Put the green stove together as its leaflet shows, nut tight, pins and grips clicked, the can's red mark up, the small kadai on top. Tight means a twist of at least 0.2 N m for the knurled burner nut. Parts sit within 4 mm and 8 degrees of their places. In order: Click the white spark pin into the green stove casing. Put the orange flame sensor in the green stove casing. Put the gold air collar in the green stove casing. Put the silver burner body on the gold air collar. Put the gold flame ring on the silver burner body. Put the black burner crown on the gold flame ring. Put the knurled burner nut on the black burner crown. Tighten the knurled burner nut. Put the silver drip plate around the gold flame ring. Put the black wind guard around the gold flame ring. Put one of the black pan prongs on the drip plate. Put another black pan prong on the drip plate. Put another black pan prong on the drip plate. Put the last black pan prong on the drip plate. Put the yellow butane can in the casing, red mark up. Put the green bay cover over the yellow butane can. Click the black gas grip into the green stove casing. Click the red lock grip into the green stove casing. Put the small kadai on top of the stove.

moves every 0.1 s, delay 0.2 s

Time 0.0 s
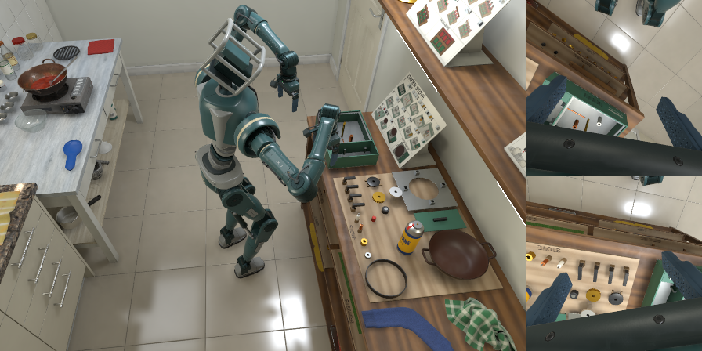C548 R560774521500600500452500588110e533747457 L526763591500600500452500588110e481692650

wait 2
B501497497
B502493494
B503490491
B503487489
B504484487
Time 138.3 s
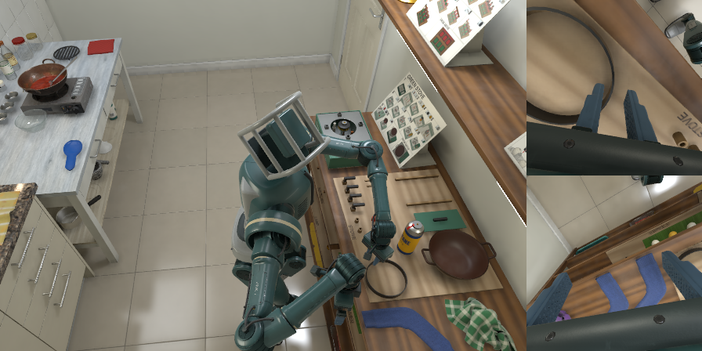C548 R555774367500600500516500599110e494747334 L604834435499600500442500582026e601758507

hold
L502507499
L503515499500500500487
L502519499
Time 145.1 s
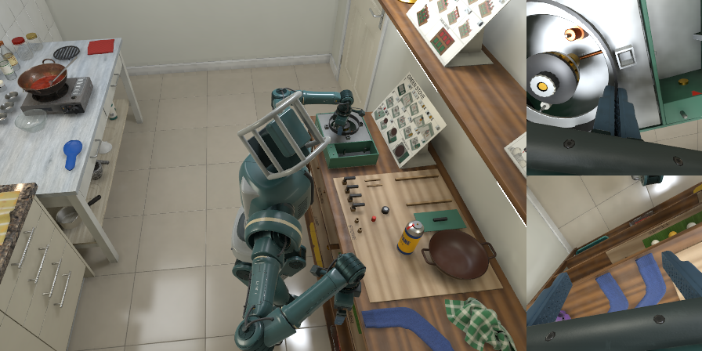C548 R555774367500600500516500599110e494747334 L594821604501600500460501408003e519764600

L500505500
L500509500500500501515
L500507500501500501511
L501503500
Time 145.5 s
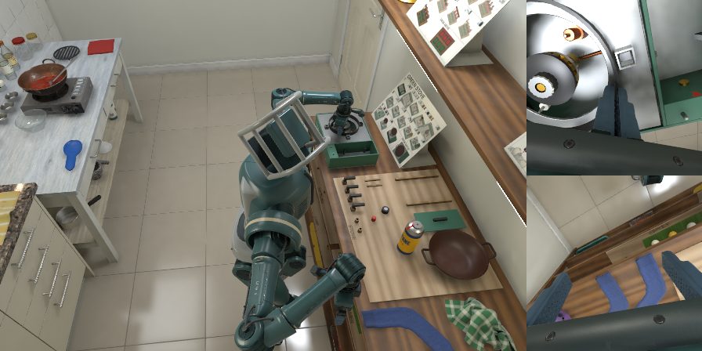C548 R555774367500600500516500599110e494747334 L594823604500600500460500408007e519763600

hold
hold
hold
L500492500
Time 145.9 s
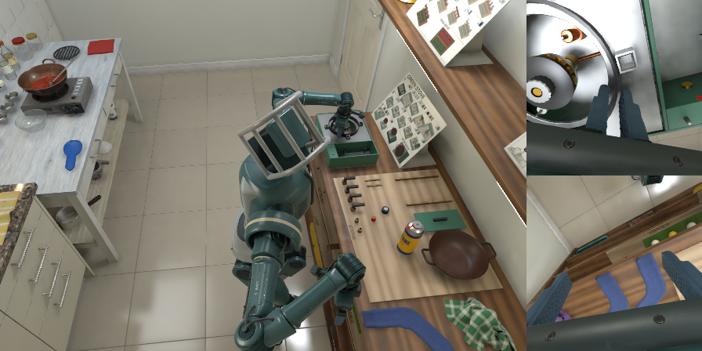C548 R555774367500600500516500599110e494747334 L594824604500600501460501408014e520763600

L500483499499501500540
L500475495499503500540
L501472489500506500540
L503476472500513500540e503502500
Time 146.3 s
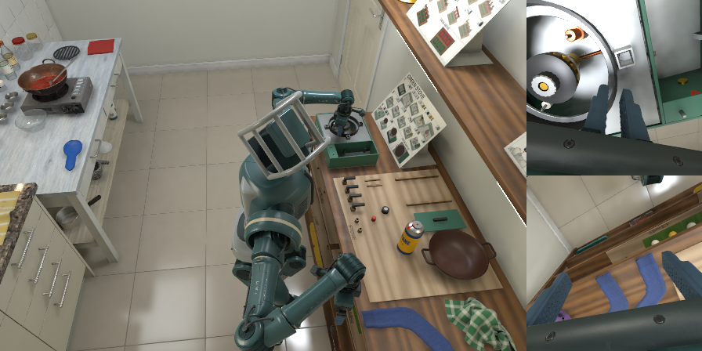C548 R555774367500600500516500599110e494747334 L594818603500600500458500409024e519763600

L505483456500520500540e508502500
Re500500500 L506490448500524500500
L505496446500525500500
L505502447499525500500
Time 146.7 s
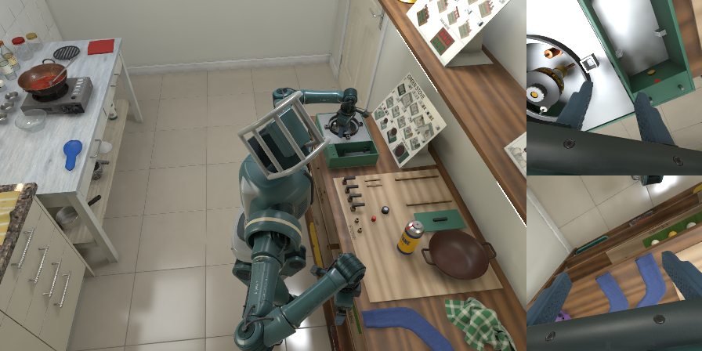C548 R555774367500600500516500599110e494746334 L596810587500600501437501423060e522763600

L506505447499526500500
L506509448499526500500
L505512449499526500500
L504517451499524500500
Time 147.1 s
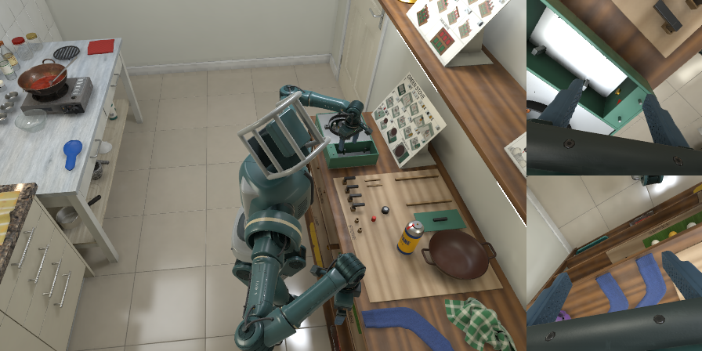C548 R555774367500600500516500599110e494747334 L598811565501600501413501451073e531758600

L504522454499523500500
L503527460499520500500
L502530469500516500500
L501527482500509500500
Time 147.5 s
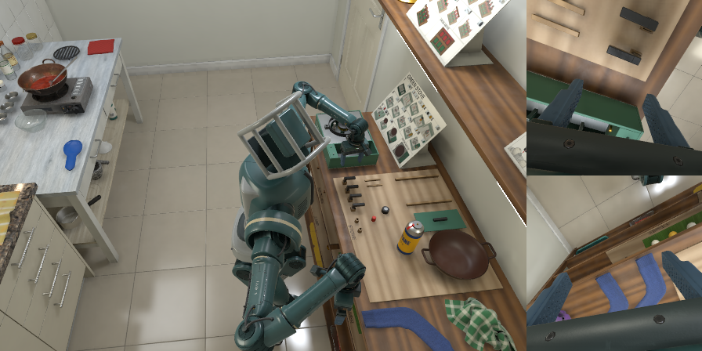C548 R555774367500600500516500599110e494747334 L599820546500600500402500482073e545753598

L500521494
L500512500
hold
hold
